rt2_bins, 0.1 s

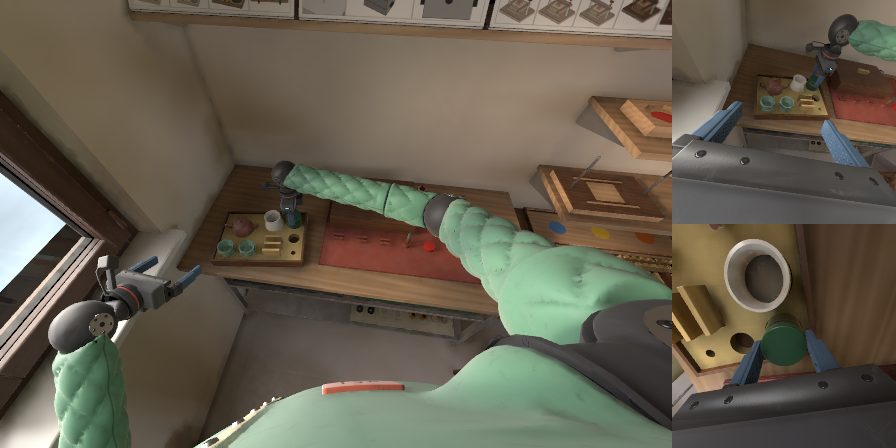R 805 -4 76, 1 0 -100, 97 -25 0, 57. L 532 297 286, 78 -37 -50, -43 -90 0, 110. Base. Head -13 52. Camera 134 -15 870, 59 -14 -79, -22 -97 0

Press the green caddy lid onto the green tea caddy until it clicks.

0 128 128 127 128 128 128 138 128 128 128 128 128 128 0 128 128 128 128 128
